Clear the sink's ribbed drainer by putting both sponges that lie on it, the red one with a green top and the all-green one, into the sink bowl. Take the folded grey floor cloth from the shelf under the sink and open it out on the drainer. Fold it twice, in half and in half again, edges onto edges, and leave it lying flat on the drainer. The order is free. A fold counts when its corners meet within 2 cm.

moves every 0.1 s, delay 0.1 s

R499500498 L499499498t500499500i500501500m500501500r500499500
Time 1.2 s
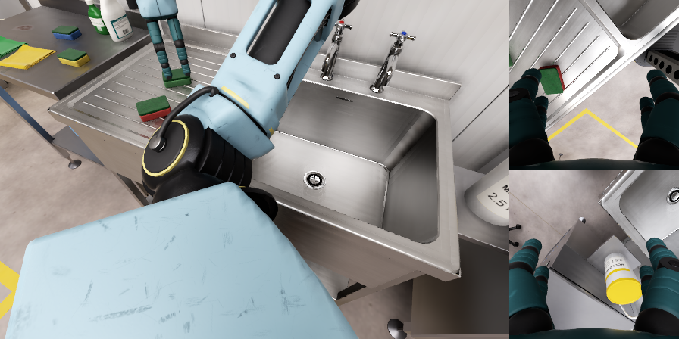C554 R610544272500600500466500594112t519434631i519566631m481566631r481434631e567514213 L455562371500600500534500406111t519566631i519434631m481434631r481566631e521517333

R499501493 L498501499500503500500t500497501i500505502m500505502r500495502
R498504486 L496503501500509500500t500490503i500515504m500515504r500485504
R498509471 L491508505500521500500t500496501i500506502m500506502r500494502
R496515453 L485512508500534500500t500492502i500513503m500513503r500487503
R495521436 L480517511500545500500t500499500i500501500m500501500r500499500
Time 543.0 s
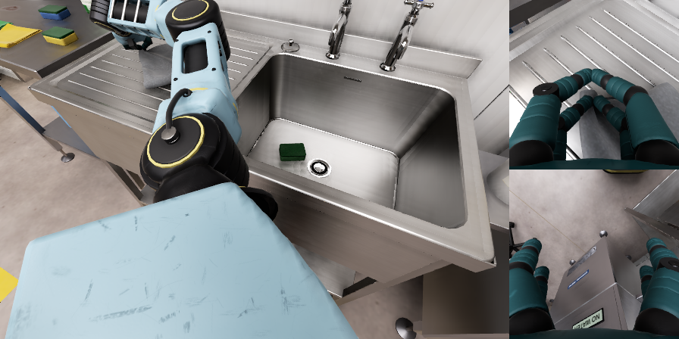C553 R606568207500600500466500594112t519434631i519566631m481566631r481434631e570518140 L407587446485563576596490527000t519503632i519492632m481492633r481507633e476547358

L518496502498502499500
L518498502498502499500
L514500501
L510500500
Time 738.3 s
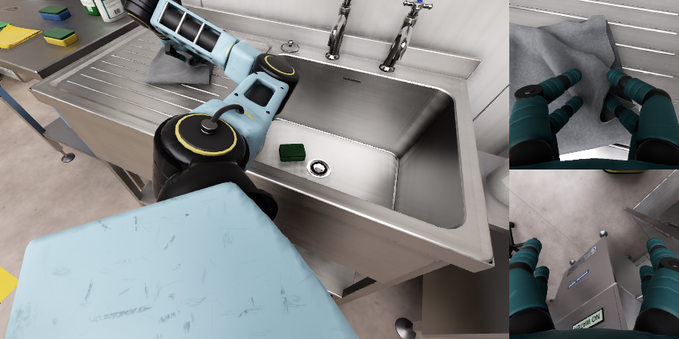C553 R606569207500600500466500594112t519434631i519566631m481566631r481434631e569518140 L451586425513575565597503477026t519521631i519479631m481478631r481522631e507567353

L502482501
L503480502t500503500i500497500m500498500r500502500
L503482505501499499500t500505500i500495500m500495500r500505500
L503485507t500502500i500498500m500497500r500503500
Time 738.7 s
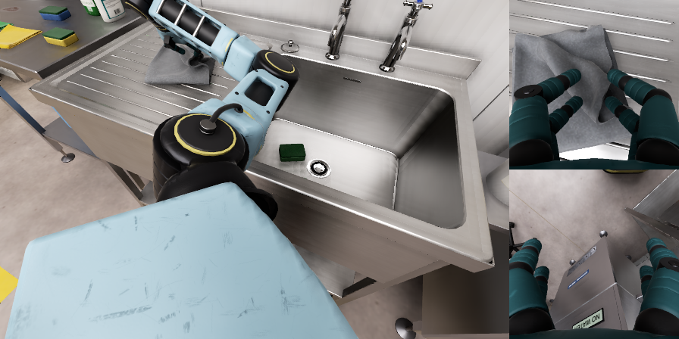C553 R606569207500600500466500594112t519434631i519566631m481566631r481434631e569518140 L451580426512574566597504478031t519524631i519476631m481477631r481523631e506566353

L503488509500497498500t500508500i500492500m500491500r500509500
L504490511t500502500i500498500m500498500r500503500
L504491511500497498500t500511500i500489500m500489500r500511500
L504492512500497498500t500502500i500497500m500498500r500502500
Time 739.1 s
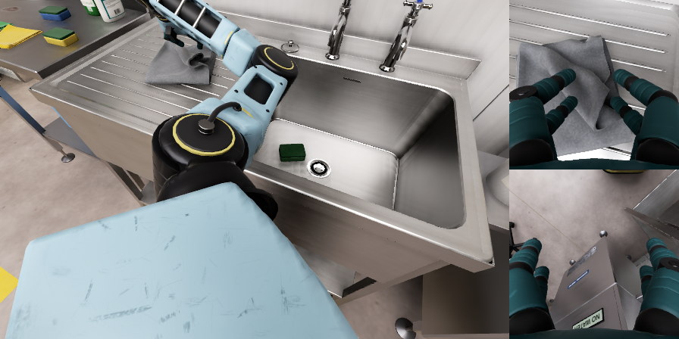C553 R606569207500600500466500594112t519434631i519566631m481566631r481434631e569518140 L453577429512575566598502480043t519530631i519471631m481471631r481530631e505564354

L503491511t500513500i500486500m500487500r500513500
L503492511500497499500m500489500
L502493509
L502495506501498499500
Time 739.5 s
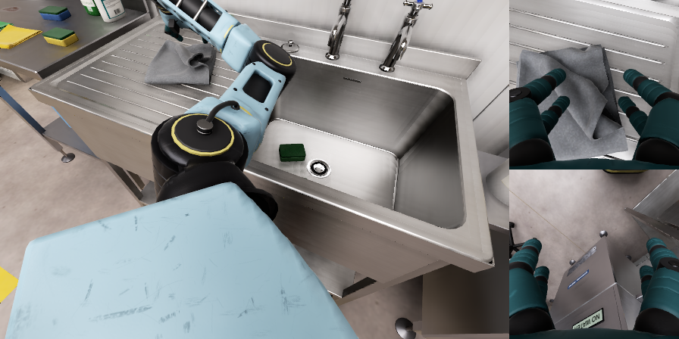C553 R606569207500600500466500594112t519434631i519566631m481566631r481434631e569518140 L454575433511575566599500483067t519542631i519459631m481459631r481541631e504562355

L501496503
hold
hold
hold
L496500502500498500500t500499500i500501500m500501500r500499500
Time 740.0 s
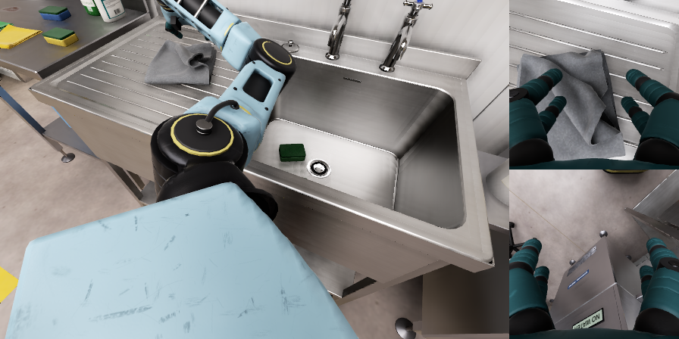C553 R606569207500600500466500594112t519434631i519566631m481566631r481434631e569518140 L454574434511574566599500484069t519543631i519457631m481457631r481542631e504562355

L492501505501497500500t500496500i500504500m500504500r500496500
L485502511502494500500i500506500m500506500r500494500
L478503516503491500500t500496500i500504500m500504500r500496500
L472505521504489500500t500495500i500505500m500505500r500496500
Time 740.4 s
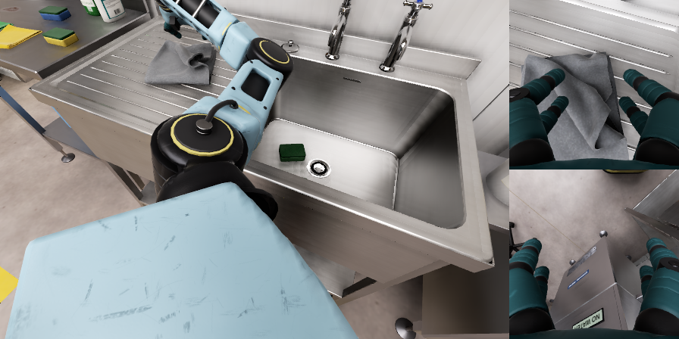C553 R605567204500600500466500594112t519434631i519566631m481566631r481434631e568517138 L451573435508573568599500489061t519539631i519462631m481461631r481538631e502560353

L469505524505487500500i500506500m500506500r500494500
L467506525505486501500t500496500i500504500m500504500r500496500
L466505525505486501500t500495500i500505500m500505500r500495500
L467505525505486501500t500495500i500505500m500505500r500495500
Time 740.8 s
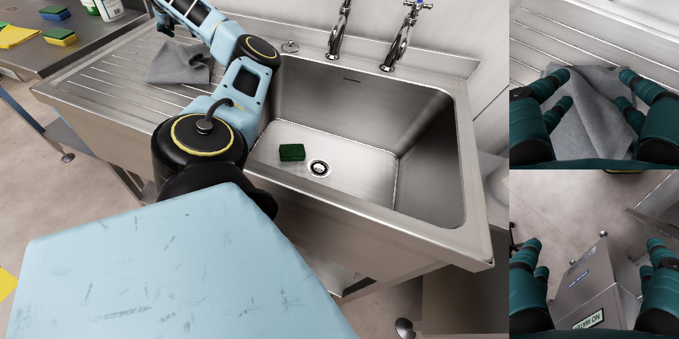C553 R606569207500600500466500594112t519434631i519566631m481566631r481434631e569518140 L441577445498570571600500503051t519533631i519466631m481466631r481533631e496561357

L467506526505486501500t500490500i500510500m500511500r500490500
L467506526506486501500t500496499i500506499m500505499r500495499
L467507525506486501500t500492498i500512497m500512497r500488497
L472508522505488501500t500498500i500502500m500502500r500498500
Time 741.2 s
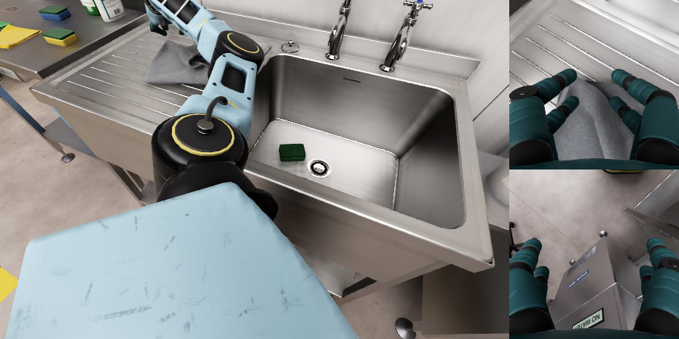C553 R606569207500600500466500594112t519434631i519566631m481566631r481434631e569518140 L430580454487567573598500518034t519526630i519475630m481475630r481525630e487559358

L478510517504490500500t500494499i500508498m500508498r500492498
L485511512t500500501i500499501m500499501r500501501
L490511507t500497499i500506499m500506499r500494499
L494511505t500501501i500497501m500497501r500502501
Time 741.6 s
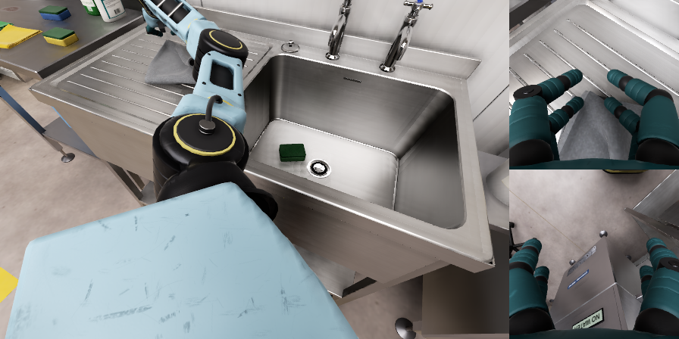C553 R606569207500600500466500594112t519434631i519566631m481566631r481434631e570518140 L424583459480565574597500526026t519522630i519480630m481480630r481521630e481559358

L496512503
L496512502
L496511502m500498501r500502501
L497509501
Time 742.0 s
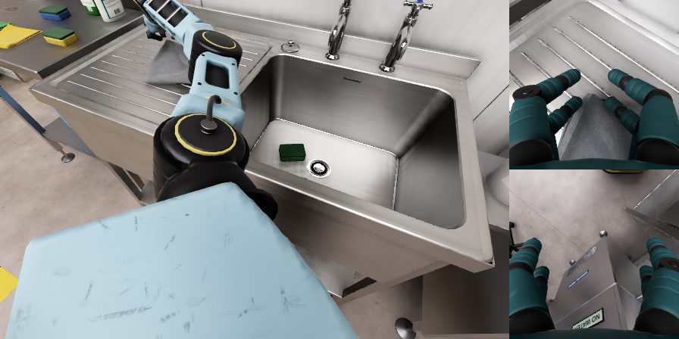C553 R606569207500600500466500594112t519434631i519566631m481566631r481434631e570518140 L423587460480564574596500526029t519523631i519477631m481477631r481522631e479559358

L498506501
hold
hold
hold
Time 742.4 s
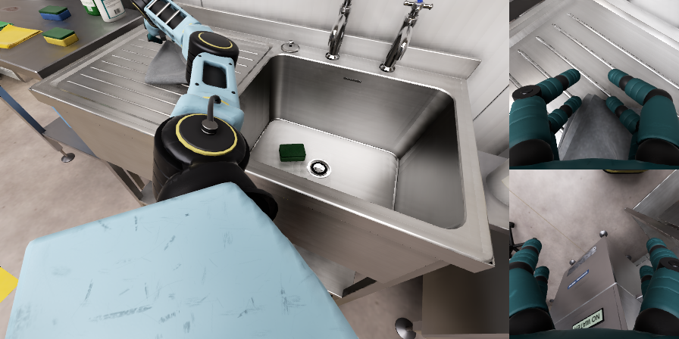C553 R606569207500600500466500594112t519434631i519566631m481566631r481434631e570518140 L423589461480564574596500526029t519523631i519477631m481477631r481523631e478559358

hold
L499501498500502500500
L499503497501505501500
L498506495501510501500
L498507494502513500500
L497507494502513500500
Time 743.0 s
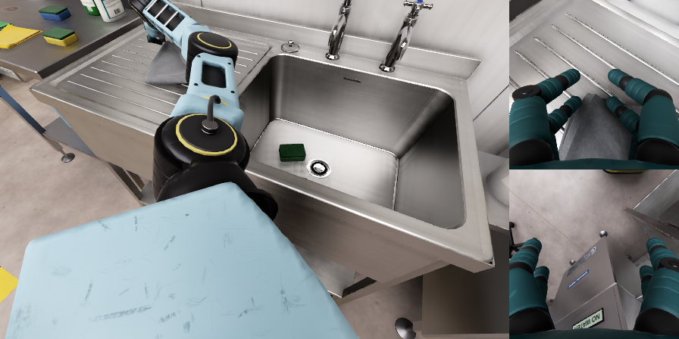C553 R606569207500600500466500594112t519434631i519566631m481566631r481434631e570518140 L423590460484564575598500520029t519523631i519477631m481477631r481523631e477560358

L498505495501510500500
L499503497501507500500
hold
hold
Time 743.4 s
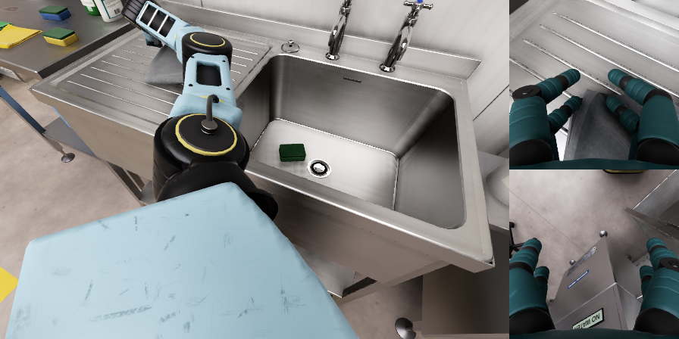C553 R606569207500600500466500594112t519434631i519566631m481566631r481434631e570518140 L423592459493563578600500509029t519523631i519477631m481477631r481523631e476559358

hold
hold
L494500498
L490500497t500495500i500504500m500505500r500495500
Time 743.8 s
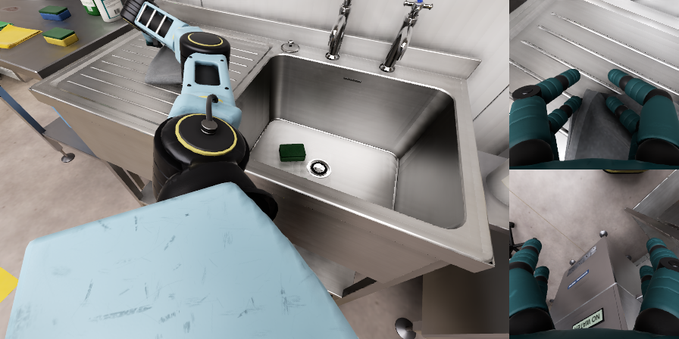C553 R606569207500600500466500594112t519434631i519566631m481566631r481434631e570518140 L422592459493563578600500509029t519523631i519477631m481477631r481523631e475559358

L490499497
Lt500495500i500504500m500505500r500495500
Lt500495500i500504500m500505500r500494500
L499499499t500495500i500504501m500505500r500494500
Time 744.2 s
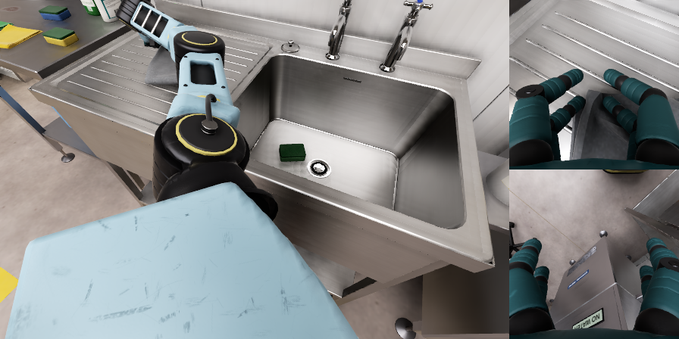C553 R606568207500600500466500594112t519434631i519566631m481566631r481434631e570518140 L420592459493563578600500509019t519517631i519481631m481482631r481518631e473559357

Lt500495500i500504501m500505500r500494500
Lt500495500i500504500m500505500r500494500
Lt500495500i500506500m500505500r500494500
Lt500495500i500506500m500505500r500494500
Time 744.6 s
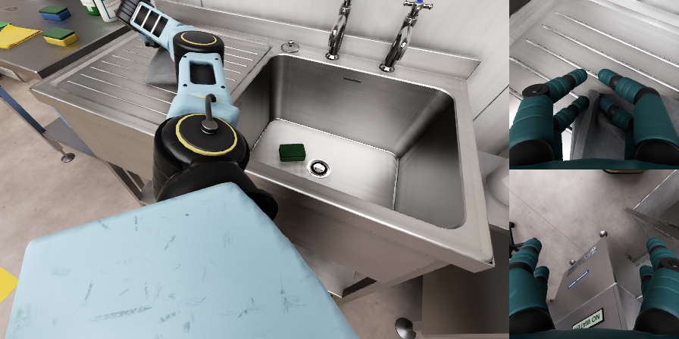C553 R606569207500600500466500594112t519434631i519566631m481566631r481434631e570518140 L420592459493563578600500509008t519510631i519486631m481488631r481512632e473559357

Lt500495500i500505500m500506500r500494500
Lt500495500i500506500m500506500r500493499
L499498499500499500500t500495500i500506500m500507499r500492499
L498497498t500495500i500506500m500508499r500495499
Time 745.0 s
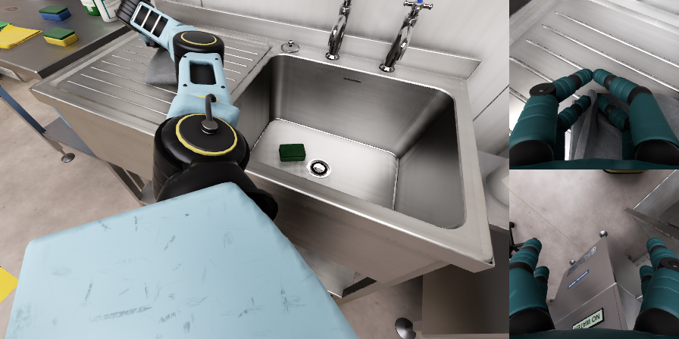C553 R606569207500600500466500594112t519434631i519566631m481566631r481434631e570518140 L420592459493563578600500509000t519505632i519492632m481490633r481510633e473559357

L497495498499497499500t500495499i500507499m500504498r500496498
L496494497500496498500t500497498i500505498m500506497r500493497
L494494496500494498500t500493497i500511495m500512495r500486495
L492496495500493497500t500489494i500517491m500519491r500480491
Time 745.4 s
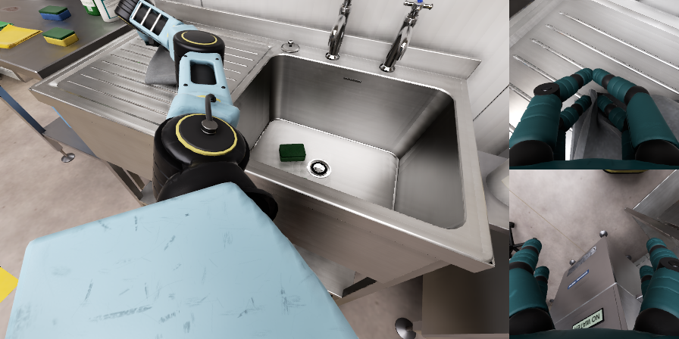C553 R606569207500600500466500594112t519434631i519566631m481566631r481434631e570518140 L419591458491563577599499513000t519504632i519492633m481490633r481509633e473558357

L491498494500492497500t500485492i500523487m500525487r500474486
L491500494501492497500t500485492
L492501495501494498500m500525487
hold
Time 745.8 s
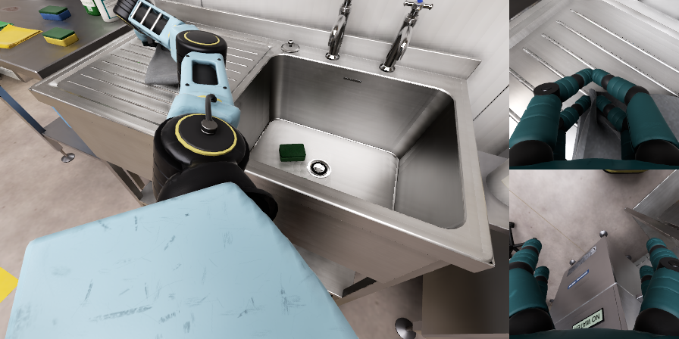C553 R606569207500600500466500594112t519434631i519566631m481566631r481434631e570518140 L416591457487563576598496520000t519503631i519493632m481490633r481508633e474559358

L496500498500498499500
hold
hold
L499499498
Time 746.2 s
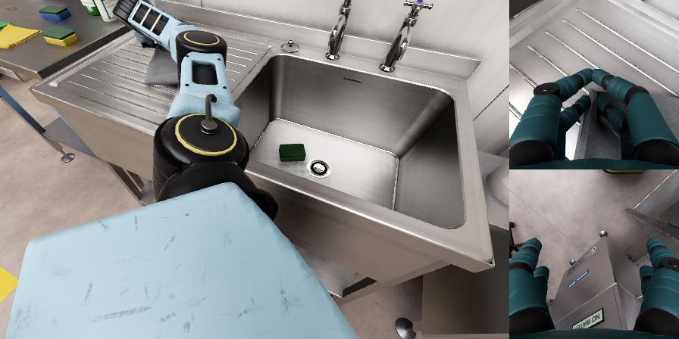C553 R606569207500600500466500594112t519434631i519566631m481566631r481434631e570518140 L415591457486563576597495522000t519503631i519493632m481490633r481508633e474559358

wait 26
L500498499
L501497499
L503494499501501499500
L504492499501501498500
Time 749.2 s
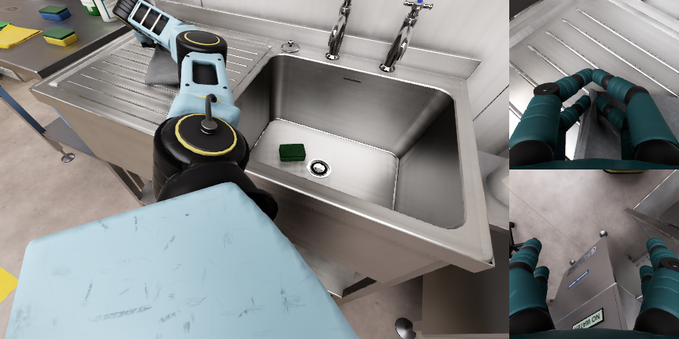C553 R606569207500600500466500594112t519434631i519566631m481566631r481434631e570518140 L416591457486563576597495522000t519503631i519493632m481490633r481508633e474559358

L506490498501502497500
L506491498501502497500
L505496498501503496500
L503502499502502496500
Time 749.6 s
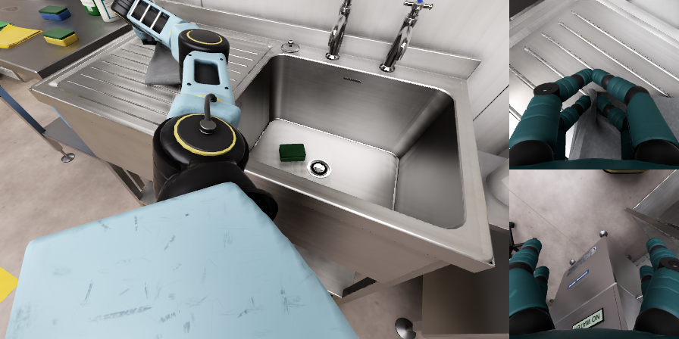C553 R606569207500600500466500594112t519434631i519566631m481566631r481434631e570518140 L418588457490563577598491520000t519503631i519493632m481490633r481508633e475558358

L501506499501502496500m500525487
L500508499501501496500
L499506499
L499504498
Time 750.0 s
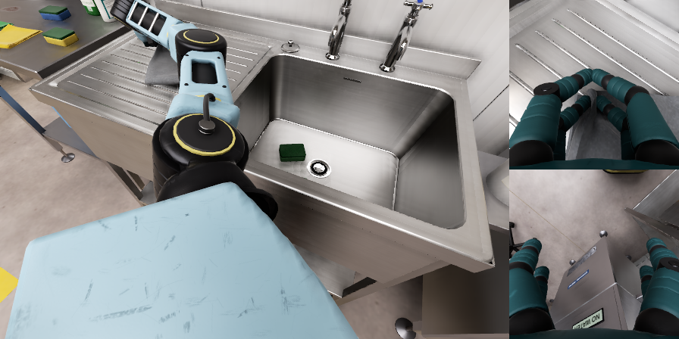C553 R606569207500600500466500594112t519434631i519566631m481566631r481434631e570518140 L418591457494562578597487518000t519503631i519493632m481490633r481508633e473558358

L500502498500501499500
hold
L500500499
hold
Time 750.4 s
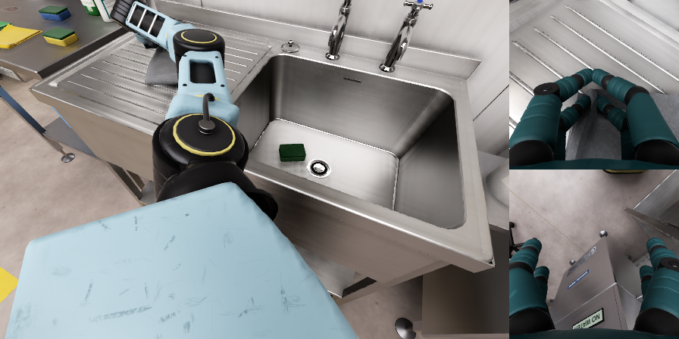C553 R606569207500600500466500594112t519434631i519566631m481566631r481434631e570518140 L418591457495562578598486518000t519503631i519493632m481490633r481508633e473558358

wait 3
Lt500491495i500517491m500519490r500481490
Lt500503498i500503496m500505495r500495495
Lt500513500i500490499m500493498r500508498
Lt500514500i500488500m500491499r500511499
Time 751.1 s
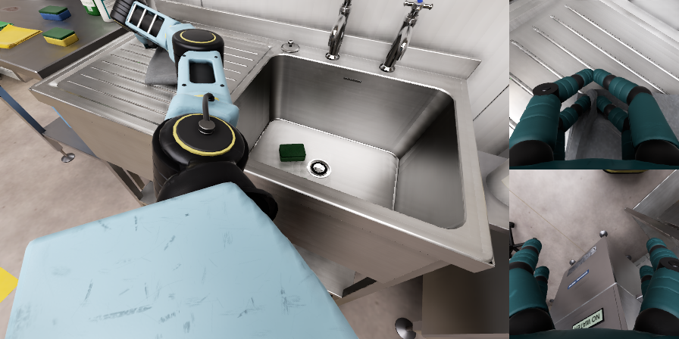C553 R606569207500600500466500594112t519434631i519566631m481566631r481434631e570518140 L418592457495562578598486517000t519508631i519492631m481489631r481510631e473558357

Lm500490500r500511500
Li500494500m500494500r500506500
Lm500498500r500502500
hold
L500497499m500501500
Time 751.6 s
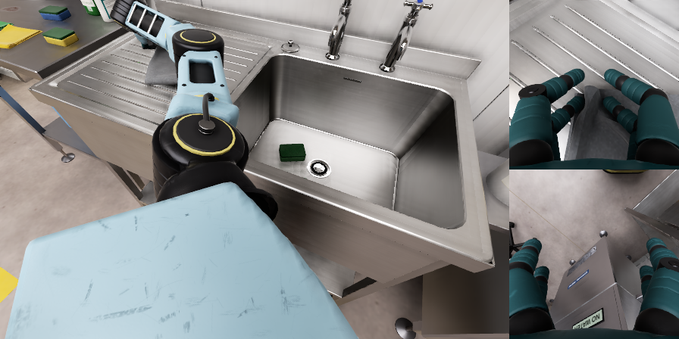C553 R606569207500600500466500594112t519434631i519566631m481566631r481434631e570518140 L418592457495562578598486517021t519519631i519481631m481480631r481520631e473558358

L500495498500500501500
L500490498500500502500
L501485498500500503500
L503481498500500504500
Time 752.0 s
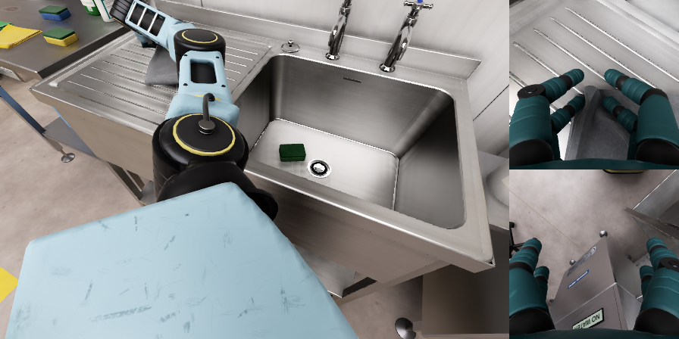C553 R606569207500600500466500594112t519434631i519566631m481566631r481434631e570518140 L418589456494563578598488517021t519519631i519481631m481481631r481520631e474558358

L504478498500500504500t500504500i500496500m500496500r500503500
L509479498499500504500t500505500i500495500r500504500
L516481497498501504500t500503500i500497500r500503500e515506501
L522485497497501503500t500507500i500493500m500493500r500507500
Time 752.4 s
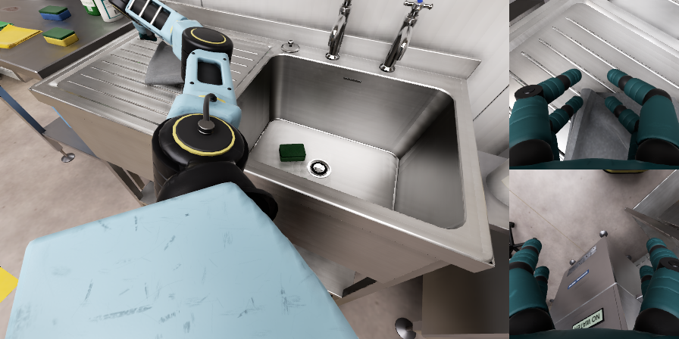C553 R606569207500600500466500594112t519434631i519566631m481566631r481434631e570518140 L421583456491563577598493518029t519523631i519477631m481478631r481523631e477558358

L527488496497501503500t500503500i500497500m500496500r500504500
L530490496497501502500t500510500i500490500m500490500r500510500
L531491496497502502500t500503500i500497500m500497500r500503500
L532491496497502501500t500511500i500488500m500488500r500512500
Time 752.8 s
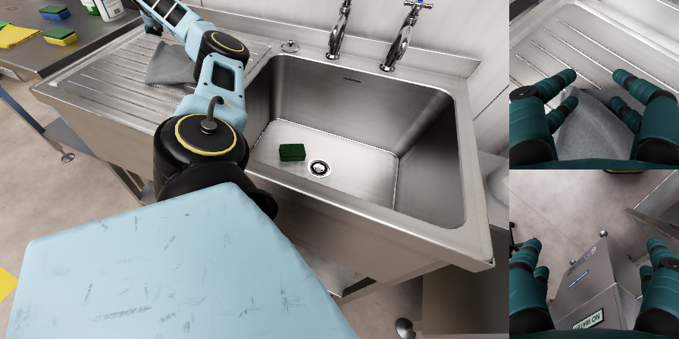C553 R606568207500600500466500594112t519434631i519566631m481566631r481434631e570518140 L430580455490566575599496517044t519531631i519470631m481470631r481530631e485560358

L532491496497502501500t500503500i500496500m500496500r500504500
L531492496497502502500t500513500i500486500m500486500r500514500
L529492496497501502500i500489500
L524493497497501502500
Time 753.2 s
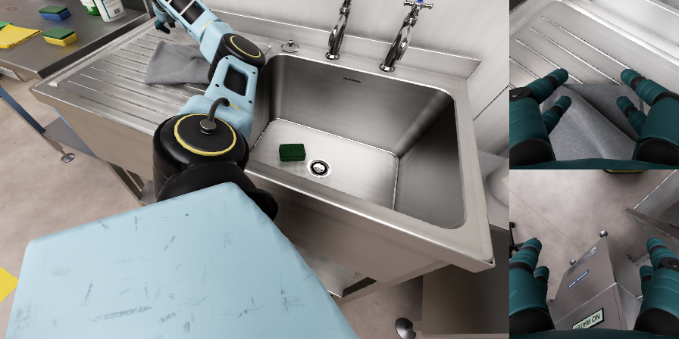C553 R606568207500600500466500594112t519434631i519566631m481566631r481434631e569518140 L440578454490568573599499515067t519542631i519459631m481459631r481541632e492561357

L518495497
L510497498
Lt500501500
hold
